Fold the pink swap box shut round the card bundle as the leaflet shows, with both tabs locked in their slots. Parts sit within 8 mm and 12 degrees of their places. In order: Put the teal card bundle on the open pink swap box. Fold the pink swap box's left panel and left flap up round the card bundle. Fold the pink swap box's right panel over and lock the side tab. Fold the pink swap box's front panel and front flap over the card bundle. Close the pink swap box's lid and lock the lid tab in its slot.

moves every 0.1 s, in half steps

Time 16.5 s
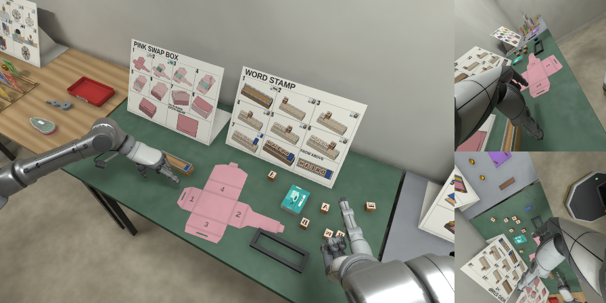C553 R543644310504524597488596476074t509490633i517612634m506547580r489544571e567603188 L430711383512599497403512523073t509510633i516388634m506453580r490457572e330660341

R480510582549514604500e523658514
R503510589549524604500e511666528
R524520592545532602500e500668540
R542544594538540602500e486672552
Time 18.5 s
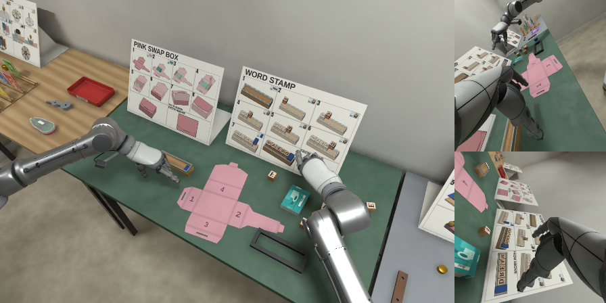C553 R549691375522571567437458565074t509490633i517612634m506547580r489544571e557672238 L430711383512599497403512523073t509510633i516388634m506453580r490457572e330660341

R473510503483484514500e502482529
R480524494478482507500e502482529
R485538484472478501500e501484528
R490544473470476498500e499486527
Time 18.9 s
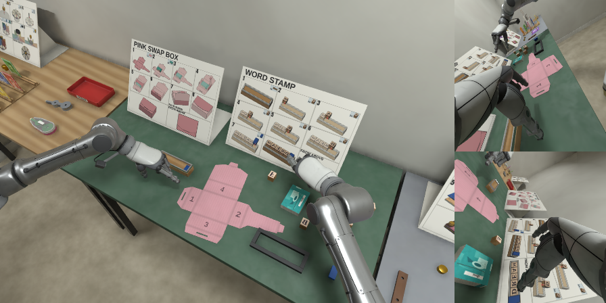C553 R544695375511579560432462563074t509490633i517612634m506547580r489544571e557669243 L430711383512599497403512523073t509510633i516388634m506453580r490457572e330660341

R493546467470476498500e498490523
R496540464475476497500e497492521
R499534465477478498500e498494518
R499526469482482498500e496494517 L499498498
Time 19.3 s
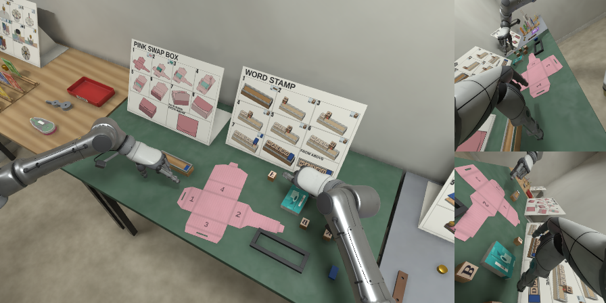C553 R542705367503590544420476555074t509490633i517612634m506547580r489544571e557667246 L430711383512599497403512523073t509510633i516388634m506453580r490457572e330660341

R500520474484486498500e496496517
R499512479489488498500
R497508485493492500500
R499504491496496501500
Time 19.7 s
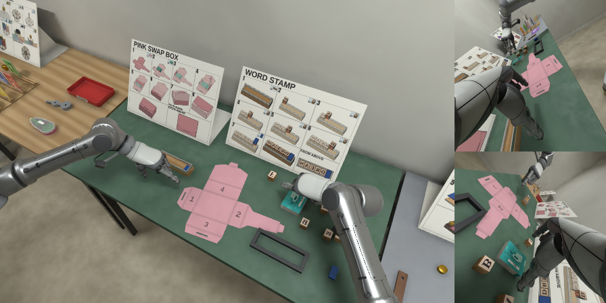C553 R542709363501593537415481550074t509490633i517612634m506547580r489544571e557666247 L430711383512599497403512523073t509510633i516388634m506453580r490457572e330660341

hold
hold
hold
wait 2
R498496497
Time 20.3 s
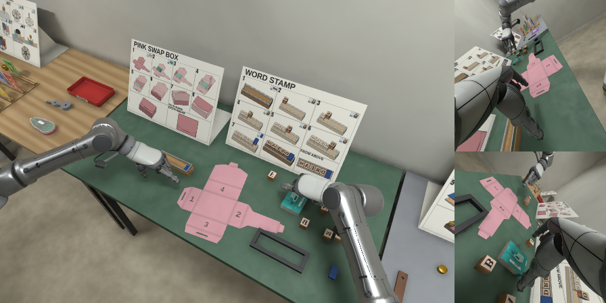C553 R542709362500593536415481550074t509490633i517612634m506547580r489544571e557666247 L430711383512599497403512523073t509510633i516388634m506453580r490457572e330660341

hold
hold
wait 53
R493524514492502488500t501504501i500492502
R486552530486506478500t501507501i500489502
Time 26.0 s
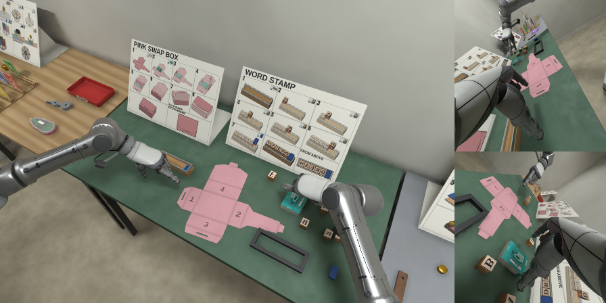C553 R542711363503594534415484550072t509491633i517610634m506547580r489544571e557666248 L430711383512599497403512523073t509510633i516388634m506453580r490457572e330660341

R485564531486508478500
R490558521492506484500t501504500
R494550509496502491500t501503500
R497540502t500499500
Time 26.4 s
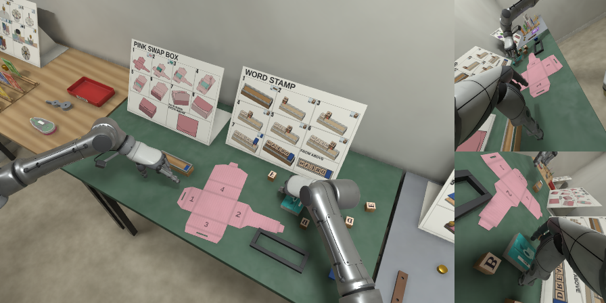C553 R540724368514595527416498554060t510498634i517602636m506547580r489544571e552669256 L430711383512599497403512523073t509510633i516388634m506453580r490457572e330660341

R499522498t500507501i500492501m500500499r500500499
Rt500500499i499500500m500499500r500499500
Rt500502500i500498500
R499500498t500511500i501488500m500500498r500500498
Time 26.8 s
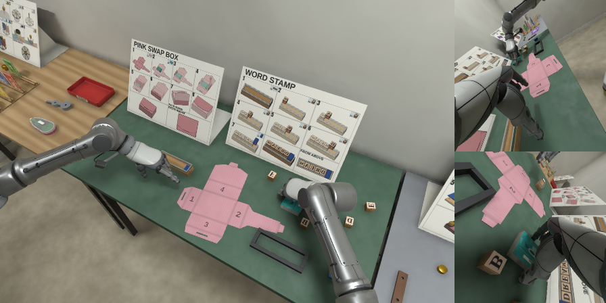C553 R540727368515595527416498554056t510501634i516599636m506547580r489543571e551670256 L429711383512599497403512523073t509510633i516388634m506453580r490457572e330660341

Rt500500499i500503499m500501500r500501500
Rt500497499m500500501r500500501
Rt499493499i500510499
Rt500503500i500497500
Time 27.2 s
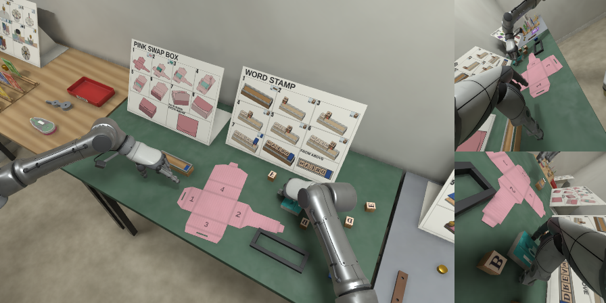C553 R540727368515595527416498554056t511502633i516601635m506547580r489543571e551670256 L429711383512599497403512523073t509510633i516388634m506453580r490457572e330660341

Rt501506500
hold
Rt501506498i500495500
Rt501507495i500495498
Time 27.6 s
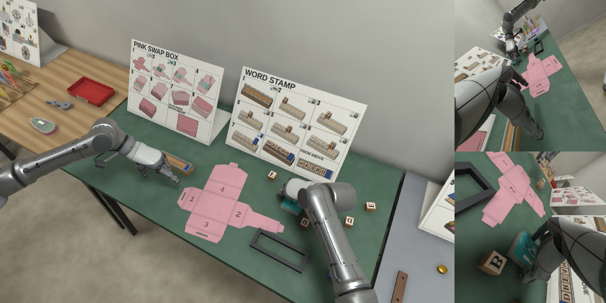C553 R540727368515595527416498554047t512508632i516596635m506547580r489543572e551670256 L430711383512599497403512523073t509510633i516388634m506453580r490457572e330660341

Rt501506495i500495497
Rt501505495i500494495
Rt501505495i500495495
Ri500497498
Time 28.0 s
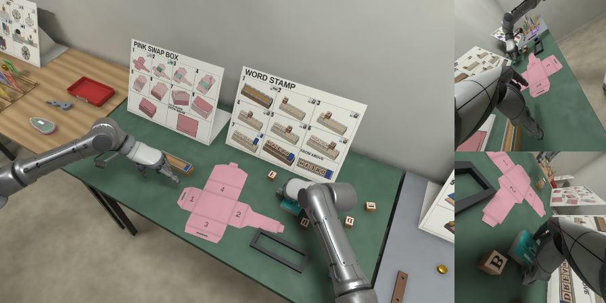C553 R540727368515595527416498554038t513515626i516591630m506547580r489543572e551670256 L430711383512599497403512523073t509510633i516388634m506453580r490457572e330660341

Rt500505501i501493502m500500499r500500499
Rt500510501i502486501m500500497r500500497
Rt500516500i502480499m500500496
Rt501517498r500500497
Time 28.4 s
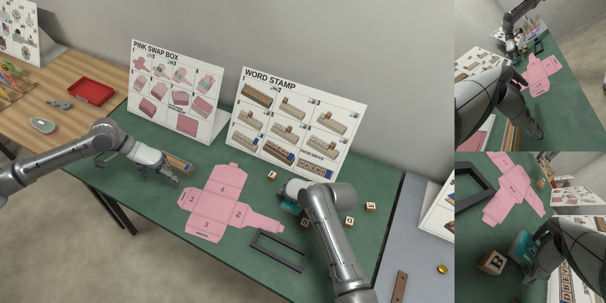C553 R540727368515595527416498554037t513515628i517589632m506547577r489543569e551670256 L430711383512599497403512523073t509510633i516388634m506453580r490457572e330660341

Rt501517497m500500497r500500497
Rt501517497m500500497r500500497
Rt501517497i502482497m500500497r500500497
Rt501517497m500500497r500501497
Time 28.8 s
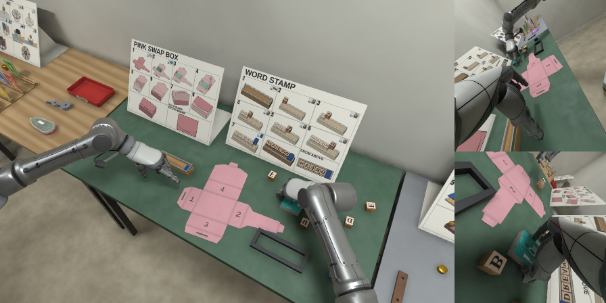C553 R540727368515595527416498554036t513515628i517589632m506547573r489543565e551670256 L430711383512599497403512523073t509510633i516388634m506453580r490457572e330660341

Rt501517497m500500497r500501497
Rt501516496m501500497r500501497
Rt501516496m501500497
Rt501516496m500501498r500501498
Rt501515497i501481497m500501498
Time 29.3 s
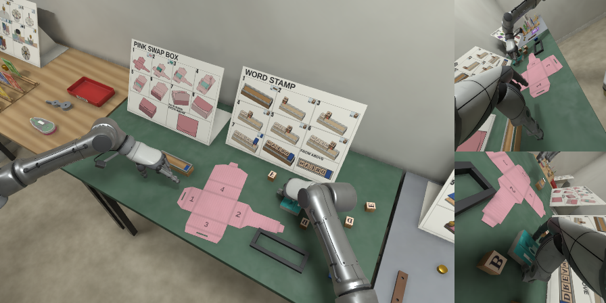C553 R540727368515595527416498554036t514517628i517590632m507547569r489545561e551670256 L430711383512599497403512523073t509510633i516388634m506453580r490457572e330660341

Rt501514497m500501499r500502499
Rt501514496m500501499
Rt501515496
Rt501514496
Rt501514496
Rt501514496
Rt501514496
Rt501514497
Rt501514497
Rt501514496
Rt501514496
Rt501514496
Rt501514497
Rt501514497
Rt501514497
Rt501514496
Rt501514496
Rt501514496
Rt501514497
Rt501514497
R499480498t501514497
R498440497500502500500t501514496
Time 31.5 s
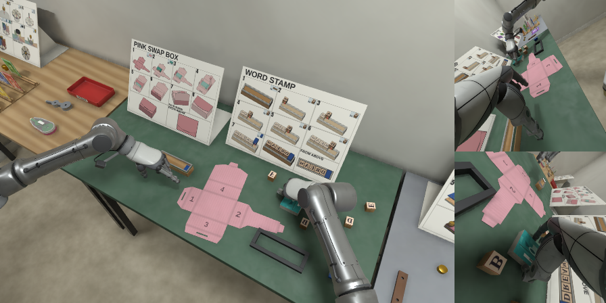C553 R540727368515595527416498554037t514517628i516591632m507549568r489547560e551670256 L430711383512599497403512523073t509510633i516388634m506453580r490457572e330660341

R489412498500506500500t501514497i502480497
R467416497500518500500t501514496
R446444497500530500500t500514496
R436474496500536500500t501514497
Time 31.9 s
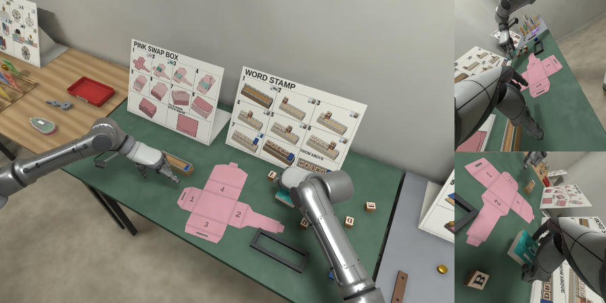C553 R535711367518595525423498564037t514517628i517591632m507549568r489547560e554667254 L430711383512599497403512523073t509510633i516388634m506453580r490457572e330660341

R431494497500538500500t501514497
R432502499500538500500t501514497
R430504498502538499500t501514497i501480497
R430502498502538499500t501515497
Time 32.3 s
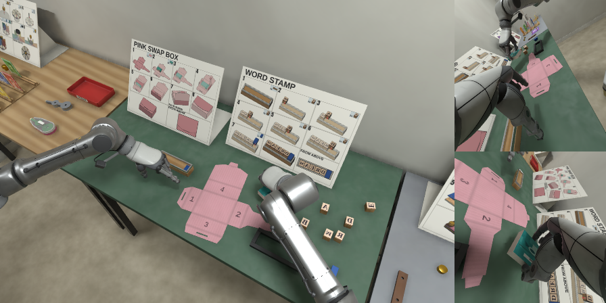C553 R521710367524595519443498582037t514517628i517590632m507549568r489547560e547676255 L430711383512599497403512523073t509510633i516388634m506453580r490457572e330660341

R431502497502538499500t501515497
R432502499502538499500t501515496
R431504497500538500500t501515496
R431504497500538500500t501515496
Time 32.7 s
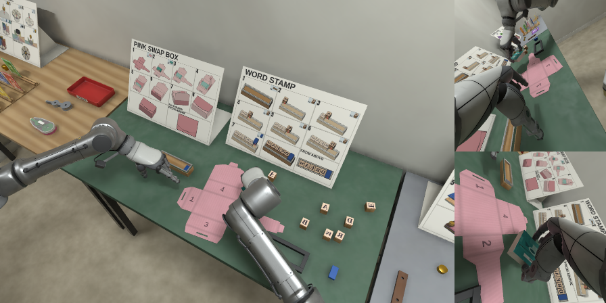C553 R509711367528595513464497593037t514517628i516590632m507549568r489547560e536686259 L429711383512599497403512523073t509510633i516388634m506453580r490457572e330660341

R432504499500538500500t501514496i501481497
R432504499499538498500t501514496
R432504499499538498500t501514496
R434504498499538498500t501514496
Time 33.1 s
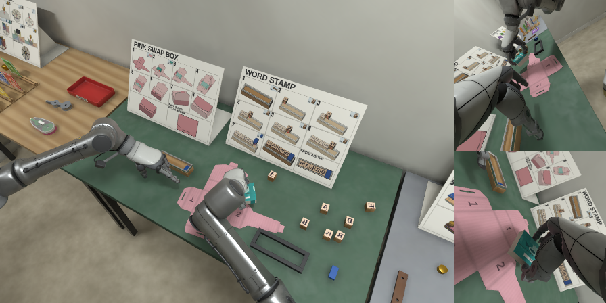C553 R494712366530595504494497600036t514517628i516591632m507549568r489547560e521692266 L429711383512599497403512523073t509510633i516388634m506453580r490457572e330660341

R434504498499538498500t501514496i502480497
R431504497499538498500t500514496e430502543
R431504497499538498500t500514496e442490547
R435504499499538498500t501514497e437490546
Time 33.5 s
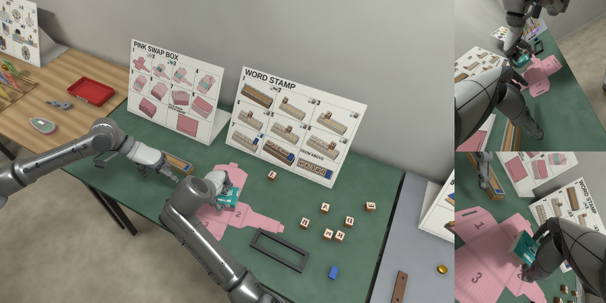C553 R480713366530595496522497598036t514517628i516591632m507549568r489547560e506694274 L429711383512599497403512523073t509510633i516388634m506453580r490457572e330660341

R446502497499532498500t501514497
R469500496500518500500t500514497
Rt500514496
Rt501515496i502480497
